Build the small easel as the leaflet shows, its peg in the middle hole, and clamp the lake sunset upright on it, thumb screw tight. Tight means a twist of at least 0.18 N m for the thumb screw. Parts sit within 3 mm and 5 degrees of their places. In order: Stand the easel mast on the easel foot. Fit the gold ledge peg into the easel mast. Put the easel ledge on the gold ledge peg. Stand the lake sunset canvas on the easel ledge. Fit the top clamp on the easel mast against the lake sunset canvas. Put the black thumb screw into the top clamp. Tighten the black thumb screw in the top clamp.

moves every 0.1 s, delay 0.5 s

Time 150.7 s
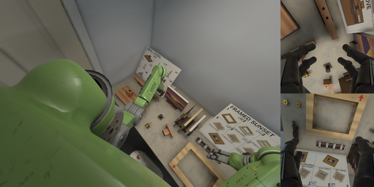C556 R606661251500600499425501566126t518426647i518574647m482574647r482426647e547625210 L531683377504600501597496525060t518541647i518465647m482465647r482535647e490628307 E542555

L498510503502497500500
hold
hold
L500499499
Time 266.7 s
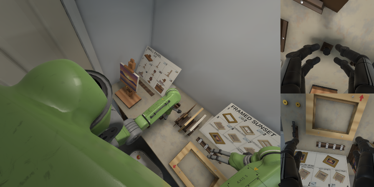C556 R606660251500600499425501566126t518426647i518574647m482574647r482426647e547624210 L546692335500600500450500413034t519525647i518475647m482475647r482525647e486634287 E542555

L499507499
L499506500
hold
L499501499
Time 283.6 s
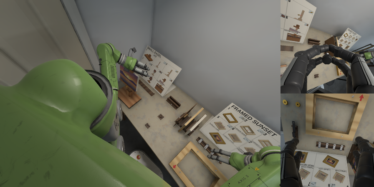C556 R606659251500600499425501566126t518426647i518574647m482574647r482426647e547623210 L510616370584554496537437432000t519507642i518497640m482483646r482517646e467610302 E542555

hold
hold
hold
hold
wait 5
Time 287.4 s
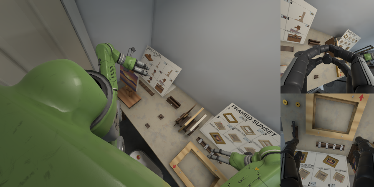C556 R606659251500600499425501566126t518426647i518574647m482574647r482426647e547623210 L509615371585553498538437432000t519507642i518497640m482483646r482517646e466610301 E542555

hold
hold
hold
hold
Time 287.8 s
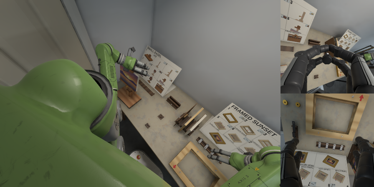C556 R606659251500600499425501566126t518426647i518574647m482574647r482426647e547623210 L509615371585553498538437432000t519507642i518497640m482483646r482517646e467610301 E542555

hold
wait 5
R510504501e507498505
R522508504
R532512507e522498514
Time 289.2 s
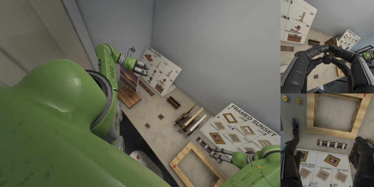C556 R612662253500600499425501566126t518426647i518574647m482574647r482426647e551623212 L509616371585553498538437432000t519507642i518497640m482483646r482517646e467610301 E542555

hold
hold
hold
R501500500
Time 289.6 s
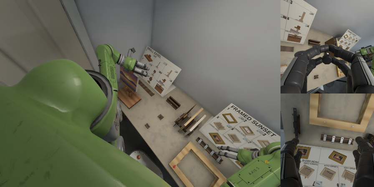C556 R623667256499600499425500566126t518426647i518574647m482574647r482426647e559624217 L509617371585553498538437432000t519507642i518497640m482483646r482517646e466610301 E542555

hold
hold
hold
hold
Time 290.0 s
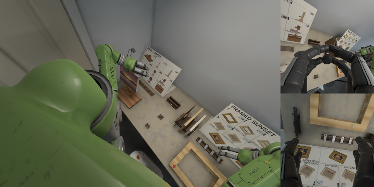C556 R623667256500600499425501566126t518426647i518574647m482574647r482426647e560625218 L509616371585553498538437432000t519507642i518497640m482483646r482517646e467610301 E542555

hold
hold
hold
hold
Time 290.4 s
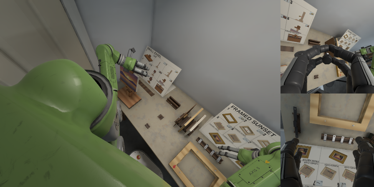C556 R623667256500600499425501566126t518426647i518574647m482574647r482426647e560625218 L509616371585553498538437432000t519507642i518497640m482483646r482517646e466610301 E542555

hold
hold
hold
hold
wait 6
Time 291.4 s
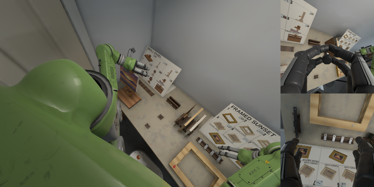C556 R623667256500600499425501566126t518426647i518574647m482574647r482426647e560625218 L509616371585553498538437432000t519507642i518497640m482483646r482517646e466610301 E542555

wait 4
L491501502501494497500
L481503507503487494500
L467504512504482492500
L457503516505479491500
L452501518505478490500
L450500520505479491500
L450499522506479492500
L454500523507480491500
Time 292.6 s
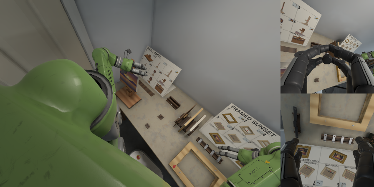C556 R623667256500600499425501566126t518426647i518574647m482574647r482426647e560625218 L504617373587548510542437435000t519507642i518497640m482483646r482517646e465613298 E542555

L464501521507480491500
L476502519507481492500
L491504513505487495500
L503506507503493498500
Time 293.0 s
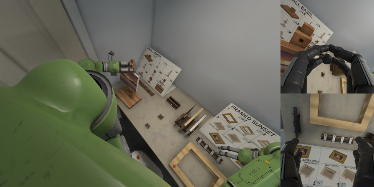C556 R624667256500600499425501566126t518426647i518574647m482574647r482426647e560625218 L484618383585535539552434446000t519507642i518497640m482483646r482517646e462618293 E542555

L508505503
L507503501
L503501500
hold
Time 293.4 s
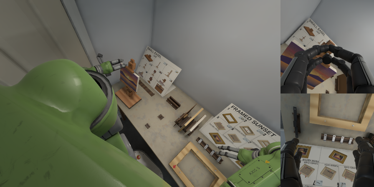C556 R624667256500600499425501566126t518426647i518574647m482574647r482426647e560625218 L470618393575521563558432454000t519507642i518497640m482483646r482517646e461623289 E542555

hold
hold
hold
hold
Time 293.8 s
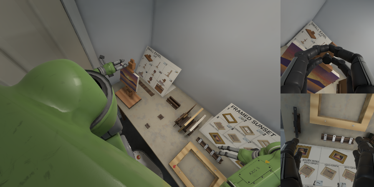C556 R624667256500600499425501566126t518426647i518574647m482574647r482426647e560625218 L472620395572519566559433455000t519507642i518497640m482483646r482517646e463625288 E542555

L500498498
L500498498
hold
hold
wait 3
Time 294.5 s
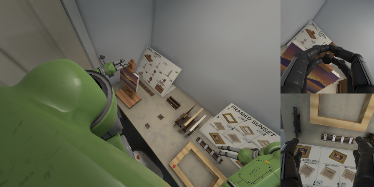C556 R624667256500600499425501566126t518426647i518574647m482574647r482426647e560625218 L473620395572519566559433455000t519507642i518497640m482483646r482517646e463625287 E542555

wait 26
L501500499501500499500
L502502498
L502503498501500499500
L502502498501500499500
L501501499500500499500
hold
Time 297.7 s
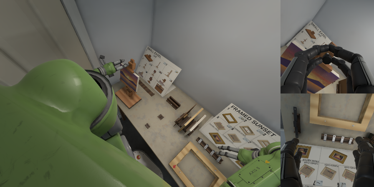C556 R624667256500600499425501566126t518426647i518574647m482574647r482426647e560625218 L473620395572519566559433455000t519507642i518497640m482483646r482517646e463625287 E542555

hold
hold
hold
hold
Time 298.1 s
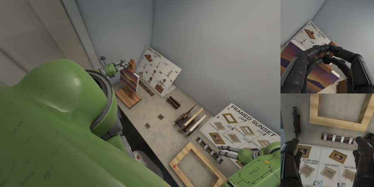C556 R624667256500600499425501566126t518426647i518574647m482574647r482426647e560625218 L474621395573517567558432454000t519507642i518497640m482483646r482517646e464625286 E542555

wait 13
L501501498
L501502498501499500500
L502502499
L502501499
L502500499
hold
L501499500
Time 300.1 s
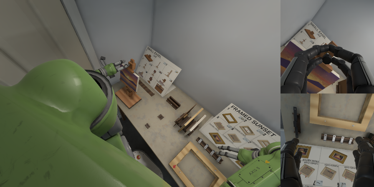C556 R624667256500600499425501566126t518426647i518574647m482574647r482426647e560625218 L474621395573517567557432455000t519507642i518497640m482483646r482517646e464625286 E542555

L502499502
L502500502
L503500502503501503500
L504498499517504516500
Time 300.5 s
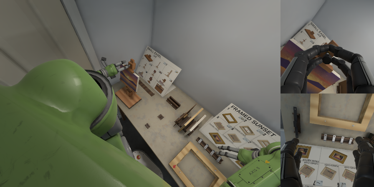C556 R624667256500600499425501566126t518426647i518574647m482574647r482426647e560625218 L475622395572516567558432455000t519507642i518497640m482483646r482517646e465626286 E542555

L505496496532508529500
L506497494540510536500
L506498493541510538500
L505500493542510538500
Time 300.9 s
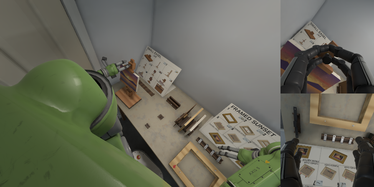C556 R624667256500600499425501566126t518426647i518574647m482574647r482426647e560625218 L476622396572516567558432455000t519507642i518497640m482483646r482517646e465626286 E542555

L504502494542511538500
L504503494541511538500
L503504494538510535500
L502503496525506523500
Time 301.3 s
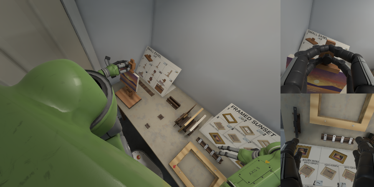C556 R624667256500600499425501566126t518426647i518574647m482574647r482426647e560625218 L478622395573516567568478430000t519507642i518497640m482483646r482517646e465628286 E542555

hold
hold
hold
hold
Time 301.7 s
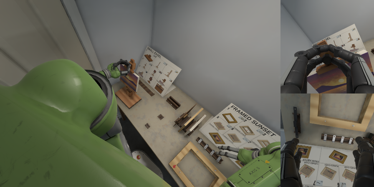C556 R624667256500600499425501566126t518426647i518574647m482574647r482426647e560625218 L480623393574516566547557433000t519507642i518497640m482483646r482517646e465632285 E542555

hold
hold
hold
hold
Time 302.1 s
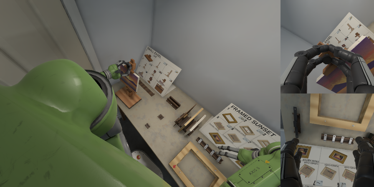C556 R624667256500600499425501566126t518426647i518574647m482574647r482426647e560625218 L480624392574517565530578446000t519507642i518497640m482483646r482517646e466634284 E542555

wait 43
Lm500536480r500465480
Lt500494496i500509494m500526487r500474487
Lt500506502i500492503m500508497r500493497
Lt500514504i500481506m500496501r500505501
Lt500514504i500481506m500495501r500507501
Lm500495501
Lr500508501
Lm500499500r500508502
L499499499496499497500r500508502
L496497499481495483500r500508502
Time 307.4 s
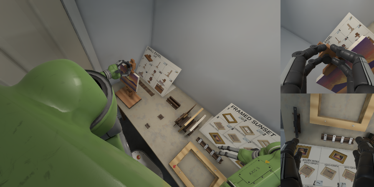C556 R624667256500600499425501566126t518426647i518574647m482574647r482426647e560625218 L480624392574517565530578445014t519517645i518487644m482480646r482517646e466634284 E542555

L493494499466491470500r500508502
L492494501458489463500
L493495504458489462500r500501500
L494498506458490461500r500497499
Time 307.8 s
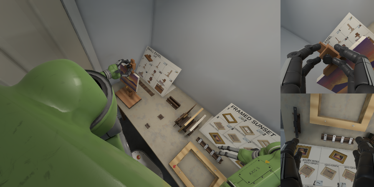C556 R624667256500600499425501566126t518426647i518574647m482574647r482426647e560625218 L480623392574517565531578445029t519523646i518478647m482477647r482520646e466634284 E542555

L494500507458490461500t500498500i500501500m500502500r500495499
L495503507457490461500i500504499m500505499r500494499
L496504506461490465500t500492497i500512496m500512496r500488496
L498502502477494479500t500496500i500505500m500505500r500495500
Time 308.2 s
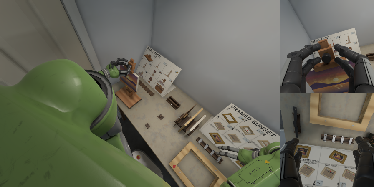C556 R624667256500600499425501566126t518426647i518574647m482574647r482426647e560625218 L478622393573518566562523425029t519523646i518478647m482477647r482527648e465631285 E542555

Lt500497501i500502501m500500501r500501501
L500499498499499499500t500499502i500499502m500498501r500502501
Lt500497499i500506498m500508497r500492497
Lt500488495i500519492m500520492r500479492
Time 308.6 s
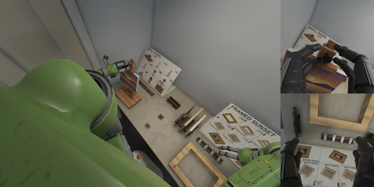C556 R624667256500600499425501566126t518426647i518574647m482574647r482426647e560625218 L476622396574518565562444446025t519521646i518480646m482480646r482522646e464627287 E542555

Lt500484491i500525487m500527487r500472487
Lt500489494i500517491m500524489r500475489
L500499499504501504500t500496498i500507497m500521491r500479491
L502497497520505518500t500497499i500504499m500518493r500481493
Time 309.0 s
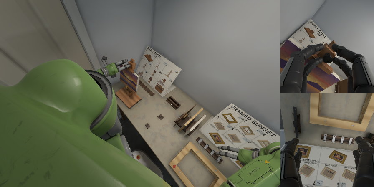C556 R624667256500600499425501566126t518426647i518574647m482574647r482426647e560625218 L476623396573518566556430457016t519516647i518484646m482482646r482521647e464625288 E542555

L505496495535509532500t500497499r500482493
L506497494542510538500t500497499i500503498m500517493
L506498493543510539500t500498499i500503499m500516494r500483494
L506500492543511539500i500502499m500515494r500484494
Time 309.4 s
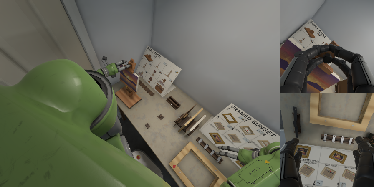C556 R624667256500600499425501566126t518426647i518574647m482574647r482426647e560625218 L476623396573518566557430456000t519508642i518497641m482484645r482518646e464626287 E542555

L506502492543511539500t500499500i500501500r500485495
L505504493544511540500m500514495r500486495
L503505493540510536500t500499500i500500499
L500503495524506522500t500503500i500495501m500509497r500491497
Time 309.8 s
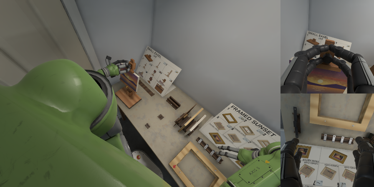C556 R624667256500600499425501566126t518426647i518574647m482574647r482426647e560625218 L478622395573518566568490428000t519509643i518497641m482484646r482518646e465628287 E542555

L497500497504501504500t500509502i500487504m500500499r500499500
L495497500481496483500t500512503i500483505m500495501r500504501
L495495502465492468500i500486504m500495501r500505501
L494494504458490461500m500495501r500506501
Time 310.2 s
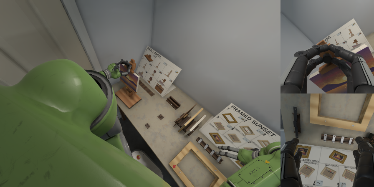C556 R624667256500600499425501566126t518426647i518574647m482574647r482426647e560625218 L480623392573518566540568439000t519510644i518496642m482483646r482518646e466633284 E542555

L494496505457489460500m500498500r500503500
L494498506457489460500r500501500
L495500506457490461500t500499500i500501500m500502500r500499500
L495502507457490461500t500496499i500507498m500507498r500493498
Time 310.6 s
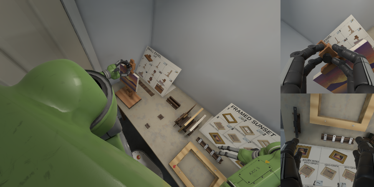C556 R624667256500600499425501566126t518426647i518574647m482574647r482426647e560625218 L479623392573518566543563436020t519520646i518483646m482480646r482520646e466633284 E542555

L496504507461490464500t500497500i500503500m500503500r500498500
L498502503476494478500t500495500i500505500m500505500r500496500
Lr500502501
L500500498499499499500t500493497i500512496m500511496r500488496
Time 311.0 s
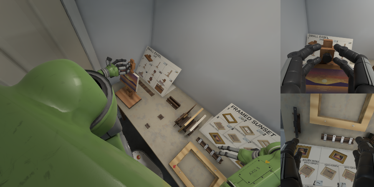C556 R624667256500600499425501566126t518426647i518574647m482574647r482426647e560625218 L477622394573517566568483429028t519522647i518478647m482477647r482523647e465629286 E542555

Lt500486493i500522489m500523489r500475489
L500499499t500484492i500525487m500527486r500470486
Lt500490495i500514492m500524488r500474488
Lt500495498i500508497m500522490r500477490
